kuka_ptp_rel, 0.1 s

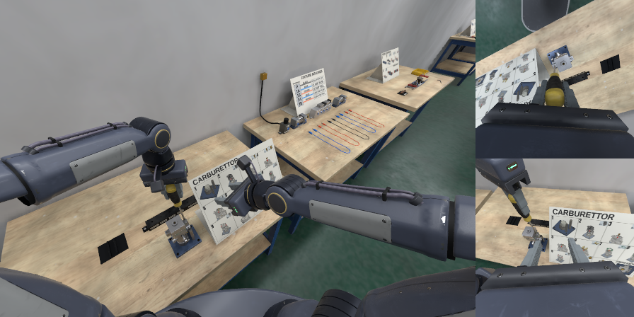R joints -37 2 -3 131 -6 10 -15, 376 9 324, 51 57 -64, 75 -67 0, 54. L joints 2 13 23 103 -24 75 -146, 397 170 307, 0 0 -100, -8 100 0, 29. Torso joints 593. Base. Camera 54 -5 771, 72 -5 -69, -6 -100 0

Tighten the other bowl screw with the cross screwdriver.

L: PTP_REL {A1 -1.03, A2 -0.07, A3 -1.27, A4 -0.06, A5 0.31, A6 -0.12, A7 10.86}
L: GRIP(26.7)
